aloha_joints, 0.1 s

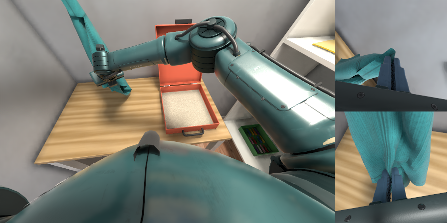R joints 98 -14 -111 63 -114 48 67, 572 206 198, 62 32 -72, 47 -88 0, 5. L joints 125 40 -102 75 80 -62 -91, 670 261 508, 82 0 -57, 43 -65 63, 3. Torso joints 413. Base. Camera 103 -10 533, 60 -8 -80, -13 -99 0
[2.183, 0.696, -1.780, 1.310, 1.400, -1.081, -1.588, 0.03, 1.717, -0.249, -1.930, 1.107, -1.993, 0.842, 1.174, 0.04, 0.413, 0.000, 0.000, 0.000]

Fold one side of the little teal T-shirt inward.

[2.183, 0.697, -1.780, 1.311, 1.400, -1.079, -1.589, 0.00, 1.717, -0.249, -1.930, 1.107, -1.992, 0.841, 1.173, 0.00, 0.413, 0.000, 0.000, 0.000]
